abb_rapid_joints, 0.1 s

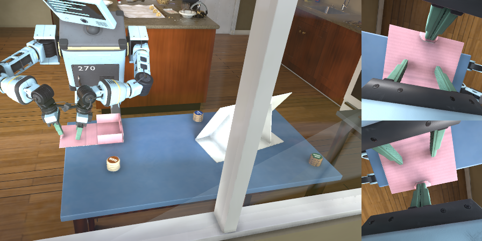R joints 108 42 -79 97 88 -81 -37, 540 -176 25, 0 23 -97, 100 1 0, 0. L joints 105 1 -76 72 75 -83 -22, 541 -97 16, 0 -26 -97, -100 -1 0, 70. Torso joints 330. Base. Camera 1820 25 882, -81 24 -53, 24 97 8
T_ROB_R: MoveAbsJ [107.9,42.5,-79.4,97.4,87.7,-81.5,-37.3], vmax, fine, tool0;
T_ROB_R: g_MoveTo 0.0;
T_ROB_L: MoveAbsJ [105.2,1.1,-76.4,71.8,75.3,-82.6,-22.3], vmax, fine, tool0;
T_ROB_L: g_MoveTo 70.0;
Set_torso [329.9];
Set_base [0.0,0.0,0.0];

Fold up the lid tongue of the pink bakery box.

T_ROB_R: MoveAbsJ [108.2,41.6,-79.9,97.0,87.0,-82.1,-36.7], vmax, fine, tool0;
T_ROB_R: g_MoveTo 4.9;
T_ROB_L: MoveAbsJ [104.8,1.0,-76.6,71.5,75.1,-82.2,-22.5], vmax, fine, tool0;
T_ROB_L: g_MoveTo 70.1;
Set_base [0.0,0.2,0.0];
